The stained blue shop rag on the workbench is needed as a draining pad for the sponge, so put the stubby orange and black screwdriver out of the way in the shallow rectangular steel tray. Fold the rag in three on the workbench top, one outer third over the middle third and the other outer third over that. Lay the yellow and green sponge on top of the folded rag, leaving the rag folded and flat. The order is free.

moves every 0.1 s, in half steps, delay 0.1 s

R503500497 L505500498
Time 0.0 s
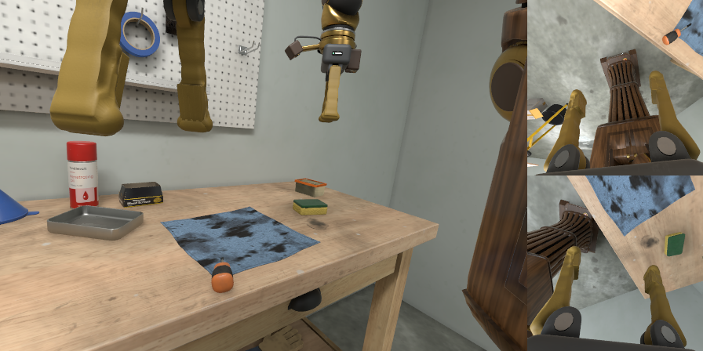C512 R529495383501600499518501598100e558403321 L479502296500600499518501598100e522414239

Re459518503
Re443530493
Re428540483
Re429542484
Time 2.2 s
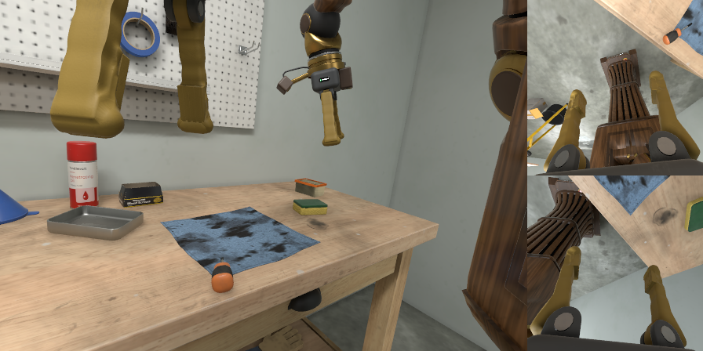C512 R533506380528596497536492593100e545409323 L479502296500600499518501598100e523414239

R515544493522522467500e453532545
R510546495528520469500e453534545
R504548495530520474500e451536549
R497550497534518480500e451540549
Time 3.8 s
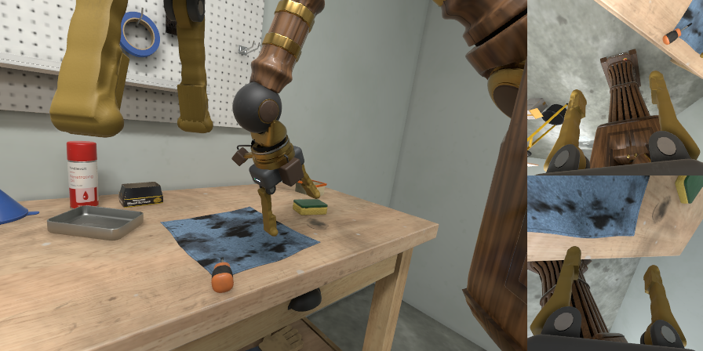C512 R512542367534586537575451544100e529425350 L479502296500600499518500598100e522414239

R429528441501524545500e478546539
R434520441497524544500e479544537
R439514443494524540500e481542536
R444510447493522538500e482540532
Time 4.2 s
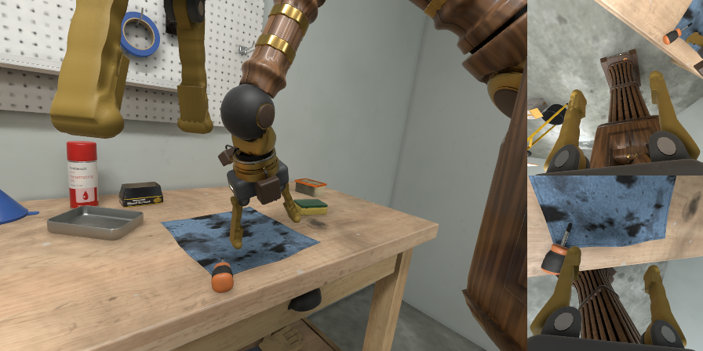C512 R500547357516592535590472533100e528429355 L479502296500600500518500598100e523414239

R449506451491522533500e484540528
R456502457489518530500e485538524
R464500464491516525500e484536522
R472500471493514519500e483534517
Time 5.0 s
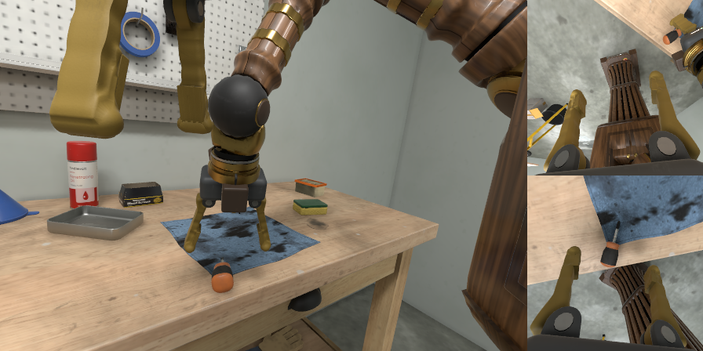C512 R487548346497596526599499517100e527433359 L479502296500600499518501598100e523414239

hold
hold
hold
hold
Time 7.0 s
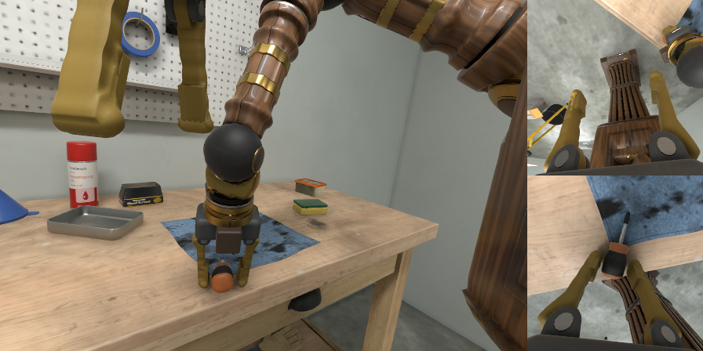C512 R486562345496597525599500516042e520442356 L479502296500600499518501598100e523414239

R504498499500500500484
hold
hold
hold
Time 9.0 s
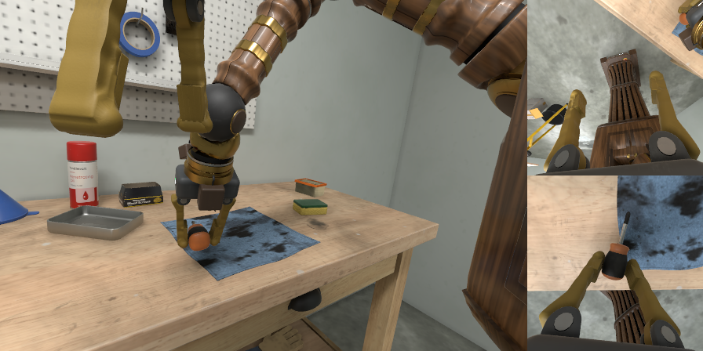C512 R472549353485595529592503540034e525436361 L478502296500600499518500598100e522414239

R406500563513458511500
R406500563513460511500
R406502563513460511500
R406500563511458510500
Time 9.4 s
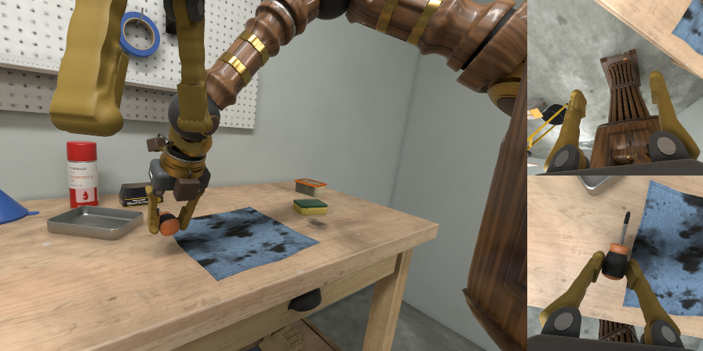C512 R455549364472591530579504561034e524442365 L479502296500600500518500598100e522414239

R406500563511458512500e475594523
R407498561511458512500e477602524
R407498561512458513500e476612519
R407498559512458513500
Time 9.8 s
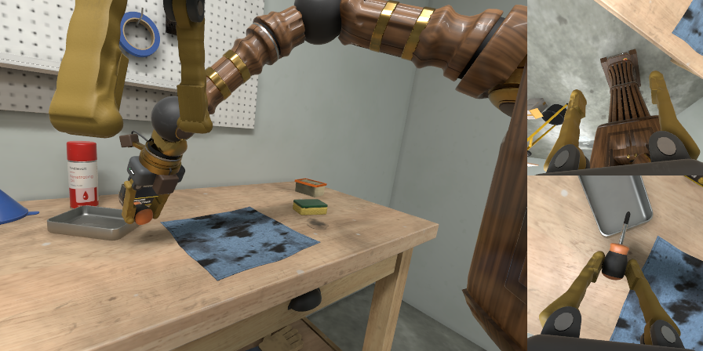C512 R438550375461588527562504578034e522452370 L479502296500600499518501598100e523414239

R413496556513460511500
R420496553511462510500
R446496540507472509500
R478498522504484506500
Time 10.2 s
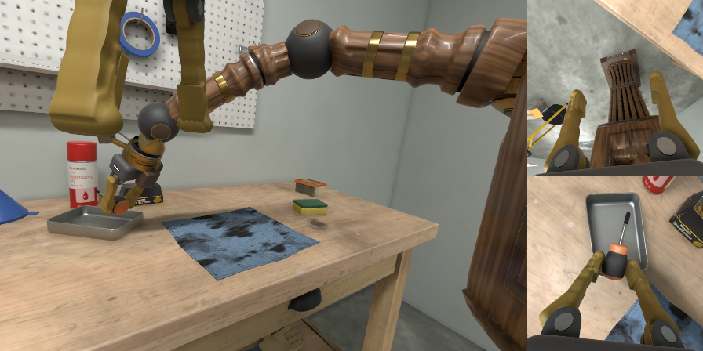C512 R419549386449584521539500592034e519470372 L479502296500600500518500598100e523414239

hold
hold
R513492492
hold
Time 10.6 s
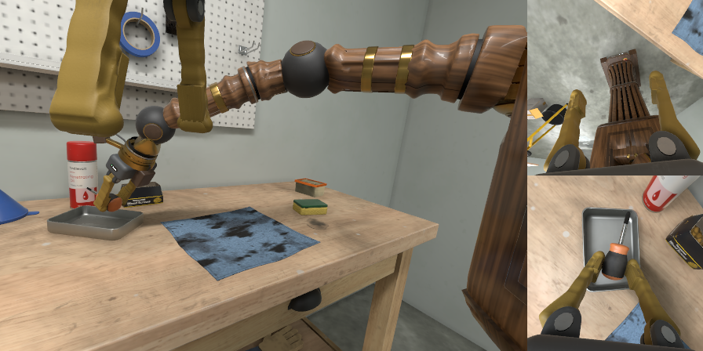C512 R416550388447583519535500594034e519473372 L479502296500600499518500598100e523414239

hold
hold
hold
R513490492
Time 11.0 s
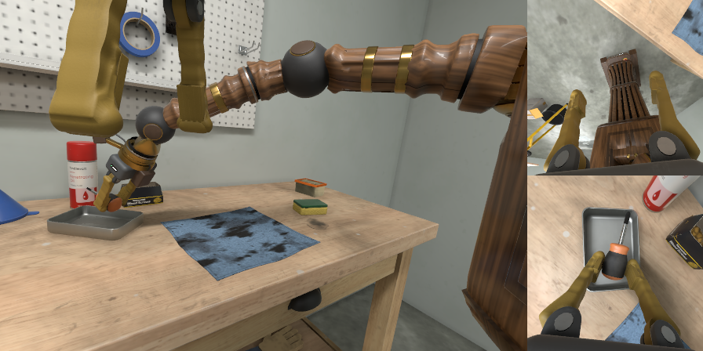C512 R416550388447583519535500594034e519472372 L479502296500600499518501598100e523414239

hold
hold
hold
R513520494
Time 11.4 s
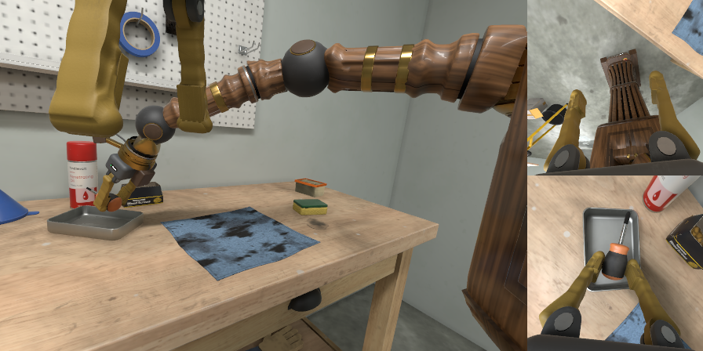C512 R417550388447583519535500594034e519472372 L479502296500600499518501598100e522414239

R511546493
R513556494
R513542494501500503512
R517518493
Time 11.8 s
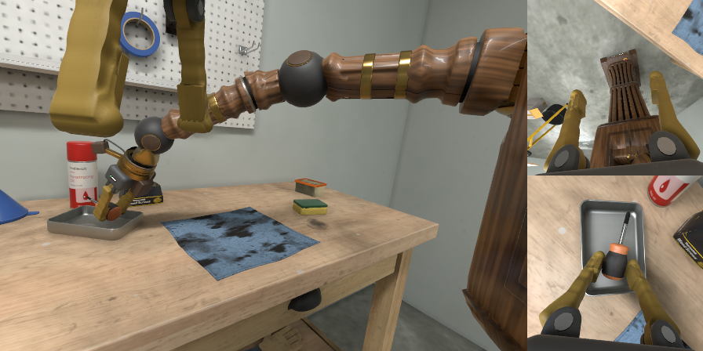C512 R416557388448583519535500594034e518478370 L479502296500600499518501598100e523414239

hold
R518494491
hold
hold
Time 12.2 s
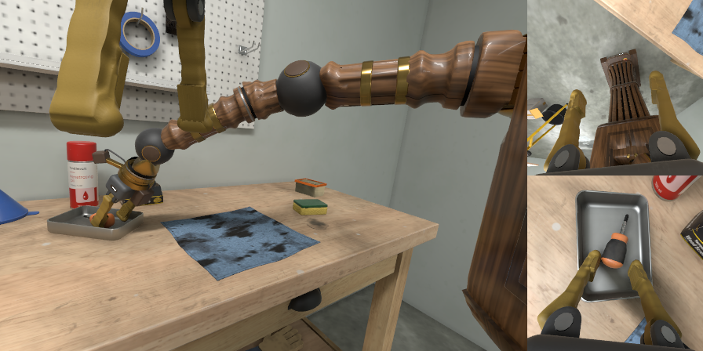C512 R416560388447583519535501594046e518482369 L479502296500600499518501598100e523414239

hold
hold
R523462489502498501484
R531438485
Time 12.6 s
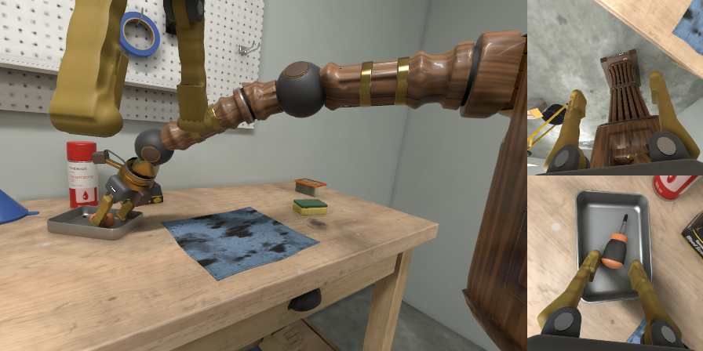C512 R416561388447583519535501594046e517482369 L479502296500600499518501598100e523414239

R548430477505492493500e509452516
R568448464506484483500e509464518
R573470460505476472500e504486508
R570484463507472467500e497504497
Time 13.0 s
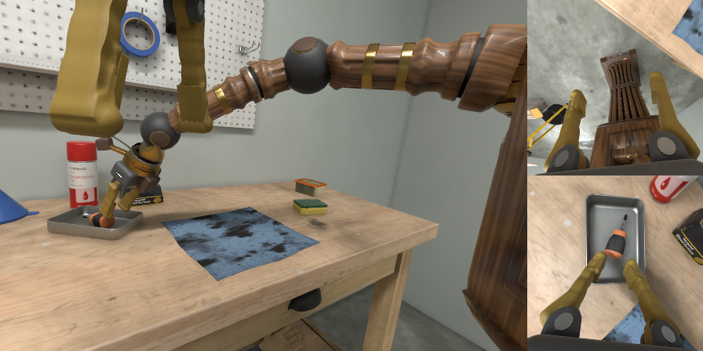C512 R421552386449584518531498595030e521469374 L479502296500600499518501598100e522414239

R566492464506472464500e491518488
R568496464506472464500
R570498463506472464500
R573498462506470464500
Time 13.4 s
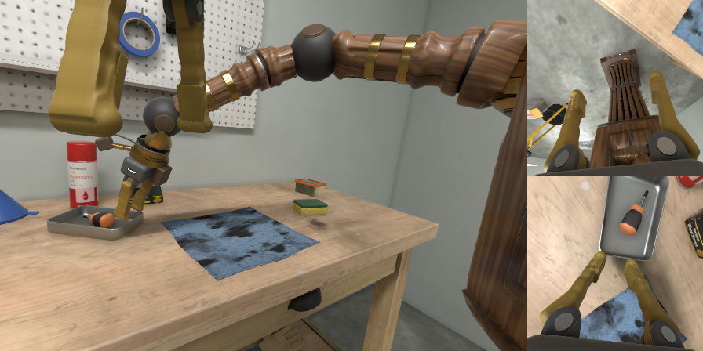C512 R432551380464592514514490598030e523464377 L479502296500600499518500598100e522414239

R573498462506470466500
R572496464506472466500
R572498464508472465500
R572498464508472465500
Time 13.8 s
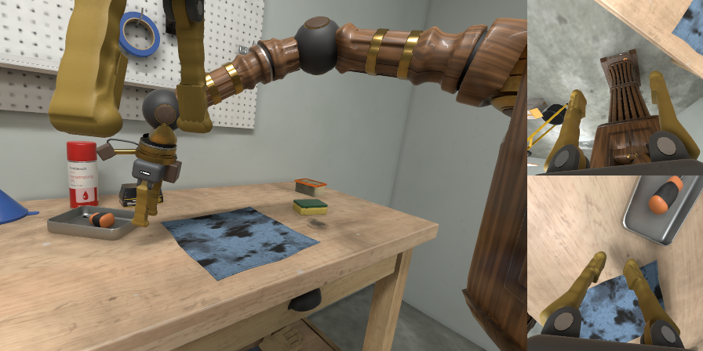C512 R445551373483598513492486599030e524460377 L479502296500600499518501598100e522414239

R572498464508472465500e476522471
R572496464506472466500e476524472
R571498466506472466500e473526469
R571496466506472464500e472524465
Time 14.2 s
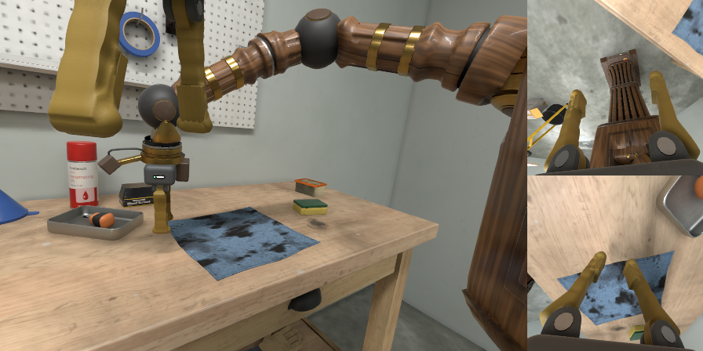C512 R456551367501599515473485595030e524458376 L479502296500600499518501598100e522414239

R571496466506472464500e469524462
R569496465506472464500e471526462
R567500466506472466500
R566502468506472466500
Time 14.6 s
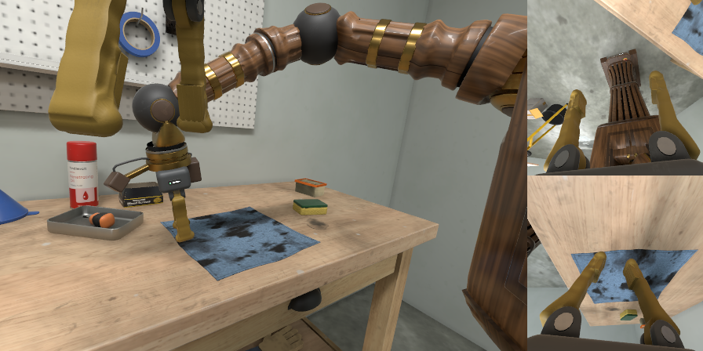C512 R466551362516597520456489589030e522457373 L479502296500600499518500598100e522414239

R571514466507472467500
R580526460507472467500
R569526467505478472500
R543516481
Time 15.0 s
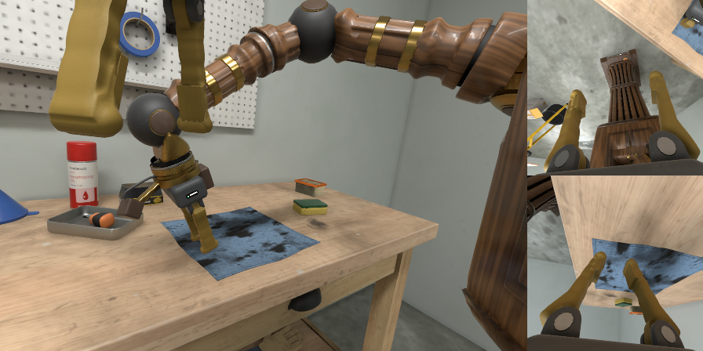C512 R477553356531591527441496580030e520458369 L479502296500600499518501598100e522414239

hold
hold
hold
hold
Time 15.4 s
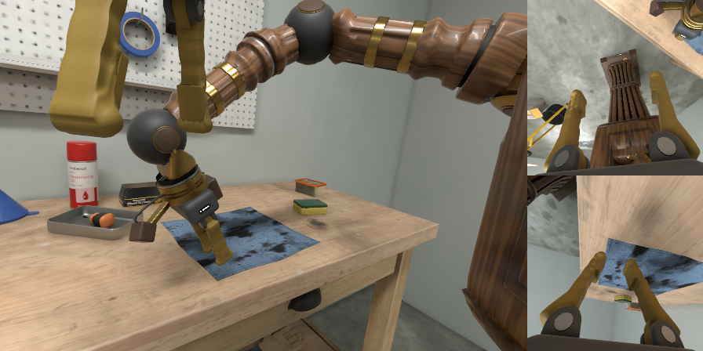C512 R482555353536588530436500577030e518459367 L479502296500600499518501598100e522414239

hold
hold
R502500501
hold
hold
R504498499
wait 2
R508520501
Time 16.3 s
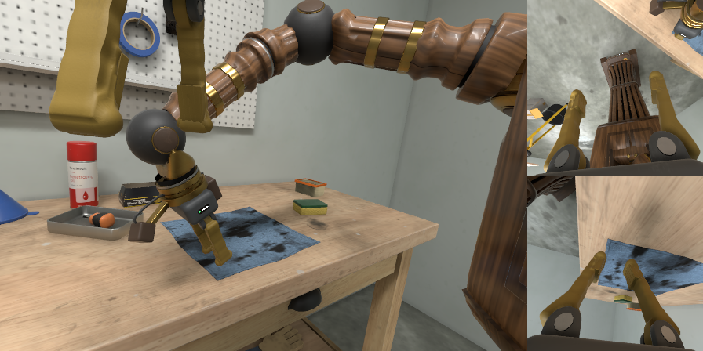C512 R482555353536588530436500577030e518459367 L479502296500600499518501598100e522414239

R510540501502498501500e482558485
R510550501e479562480
R508542503500498500491e483558483
R503526503
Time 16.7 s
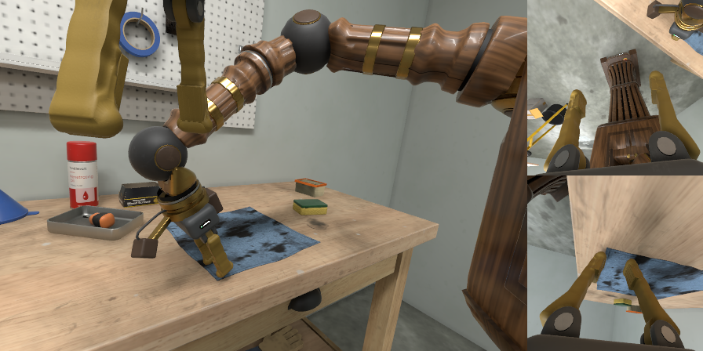C512 R483563354536588531436500576030e517464366 L479502296500600499518501598100e522414239

R500512506499500502483
R500508506
R499506508500500500494
R499506510500500500494
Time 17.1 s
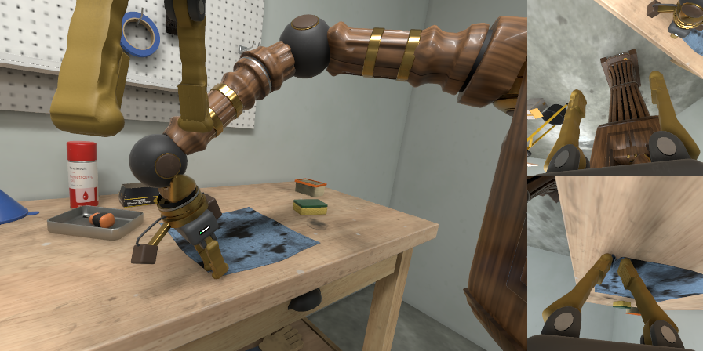C512 R482564354535589531436499577009e517465367 L479502296500600500518500598100e522414239

R499506508
R499506508500500500495
R497506509
hold
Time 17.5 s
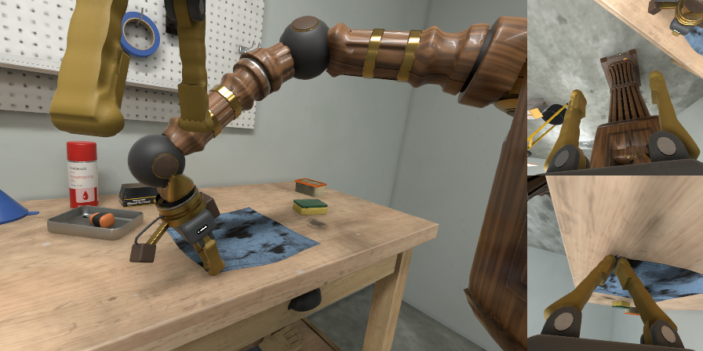C512 R481564356535589530436499577002e517466367 L479502295500600500518500598100e522414239

R502506507
hold
hold
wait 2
R514482520497500509500
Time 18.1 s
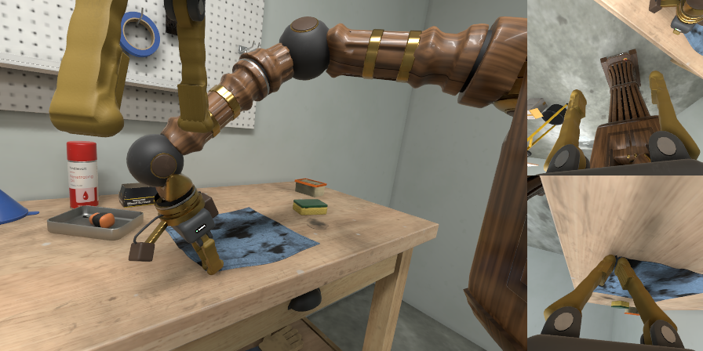C512 R481564356535589530436499577002e517466367 L479502295500600500518500598100e522414239

R526458535495498521500
R535438550491498531500
R538432554490498535500e572440580
R538440562491498537500e583456584
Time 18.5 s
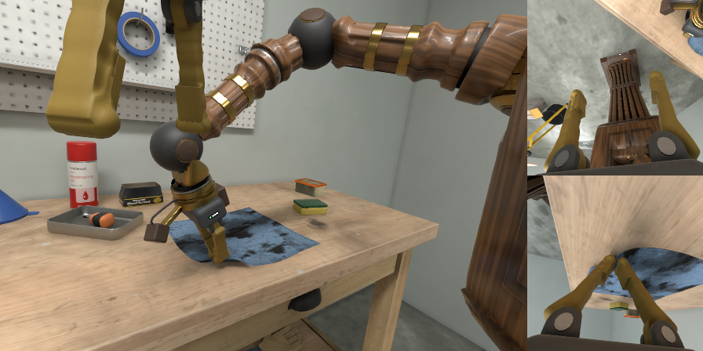C512 R483559361526592528435495576002e523458374 L478502296500600499518501598100e522414239

R535450569492496540500e591470585
R536464578492494542500
R538476579491494544500
R540492580489492543500
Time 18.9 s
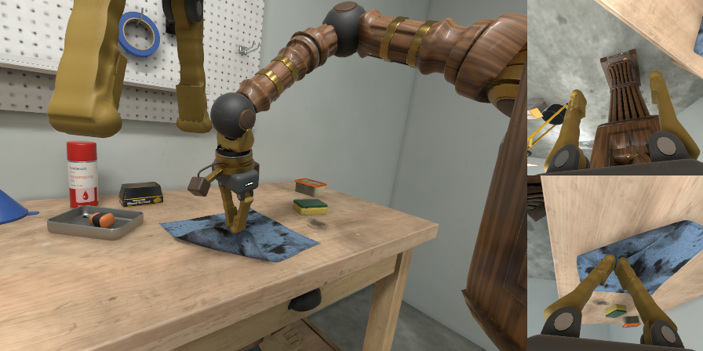C512 R488550372503597523436484575002e542449391 L478502296500600499518500598100e522414239

R541504578487492542500e616542574
R544516568486490540500e622564570
R550524551483490536500
R557526526477490530500
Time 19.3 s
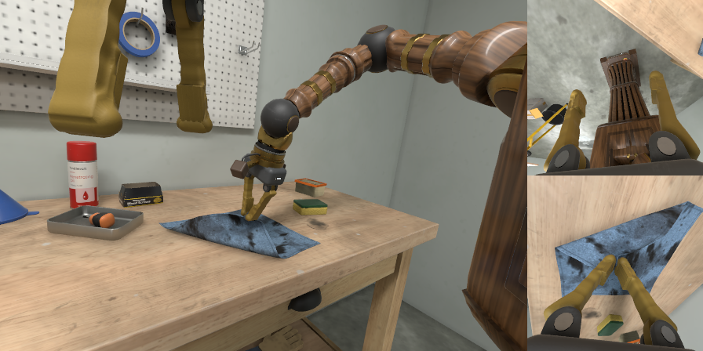C512 R494550385478596515438474574002e566454406 L479502296500600499518500598100e522414239

R558522503471492524500e607588527
R555516481464494511500e580576513
R552512465460496501500e545554505
R551510456458496492500e511516500
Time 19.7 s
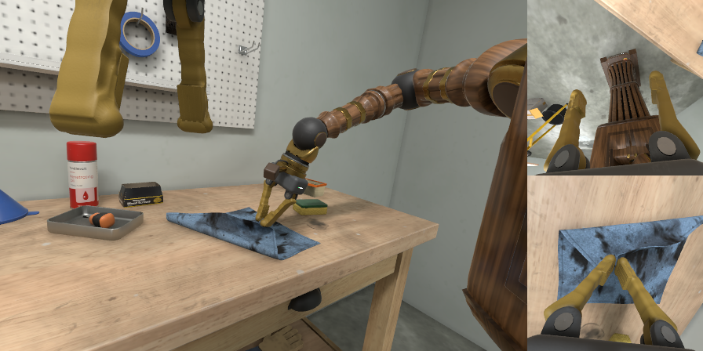C512 R502554387463593498437477574002e592473413 L479502296500600499518501598100e522414239

R551508452458498487500
R540504465470498489500
R526500480
hold
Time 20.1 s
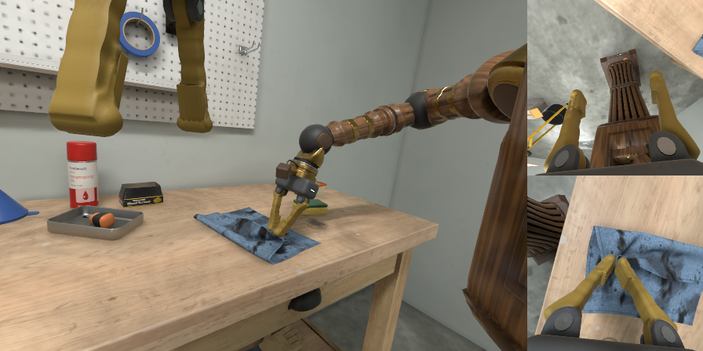C512 R509557380468592476436497576002e600482412 L479502296500600499518500598100e522414239

hold
hold
hold
hold
hold
